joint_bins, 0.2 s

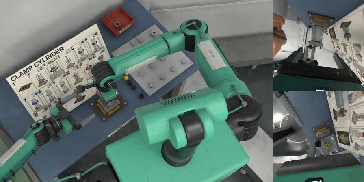R joints 73 15 -91 108 -107 90 1, 450 38 149, 0 0 -100, 100 3 0, 20. L joints 44 63 -84 113 -5 21 54, 464 134 138, 26 -94 -21, 96 26 0, 110. Torso joints 767. Base. Camera -90 230 1436, 36 -22 -91, -46 -89 4

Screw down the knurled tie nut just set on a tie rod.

129 128 127 128 128 128 123 28 128 128 128 128 128 128 128 254 128 128 128 128
